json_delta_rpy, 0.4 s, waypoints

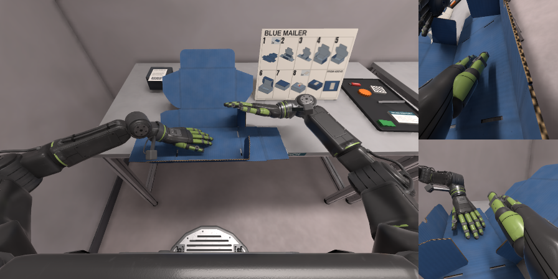R 480 -128 891, -41 65 -64, 47 75 46, 29, tips 55 104 74, 27 143 97, 5 153 101, -17 144 98, -40 122 85. L 432 88 798, 3 -9 -100, -30 95 -9, 31, tips 56 -104 74, 27 -144 96, 5 -156 98, -18 -145 97, -40 -123 85. Base. Head 0 52. Camera 96 0 1311, 61 0 -79, 0 -100 0

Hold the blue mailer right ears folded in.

{"right": {"position": {"x": -2.3, "y": 0.4, "z": -2.5}, "rotation": {"roll": 0.0, "pitch": 0.1, "yaw": -0.7}, "grip": 0.30, "index": {"index_x": 0.0, "index_y": 0.0, "index_z": 0.1}, "middle": {"middle_x": 0.4, "middle_y": -0.1, "middle_z": 0.5}, "ring": {"ring_x": -0.1, "ring_y": 0.1, "ring_z": -0.1}, "little": {"little_x": 0.0, "little_y": -0.1, "little_z": 0.1}}, "left": {"position": {"x": -0.5, "y": 0.2, "z": -5.4}, "rotation": {"roll": 1.2, "pitch": 0.7, "yaw": 0.0}, "grip": 0.29, "thumb": {"thumb_x": 0.5, "thumb_y": 0.1, "thumb_z": 0.6}, "index": {"index_x": 0.0, "index_y": 0.5, "index_z": 0.8}, "middle": {"middle_x": 0.2, "middle_y": 6.2, "middle_z": 7.3}, "ring": {"ring_x": 0.1, "ring_y": 1.2, "ring_z": 1.2}, "little": {"little_x": -0.5, "little_y": 0.8, "little_z": 0.8}}}
